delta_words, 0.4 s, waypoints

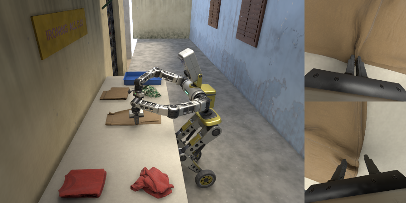R -129 866 1658, -3 100 -7, -60 4 80, 52. L -130 905 1415, -1 98 21, 99 -2 13, 7. Base. Camera 923, 0 45 89, 100 1 0

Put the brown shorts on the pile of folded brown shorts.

R up 1 tipaway 2 cw 16 tipright 1 L down 5 near 2 tipaway 0 close 2 B500500500
